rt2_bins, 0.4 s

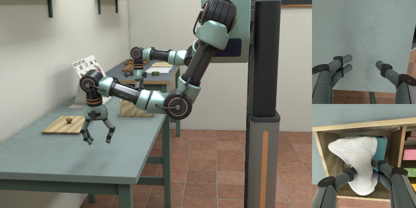R 481 -501 93, 0 11 -99, -2 -99 -11, 17, tips 0 -17 143, 12 17 146, -12 17 145. L 512 197 85, -1 -17 -98, -100 -1 1, 50, tips 0 34 146, 12 -33 147, -12 -33 147. Base. Camera 110 1551 563, 13 -96 -24, -99 -13 -2

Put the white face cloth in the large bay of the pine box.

0 127 139 141 128 128 128 250 128 128 128 128 128 128 128 128 128 128 128 128 128 128 128 154 128 128 128 128 128 128 128 128 128 128 128 128
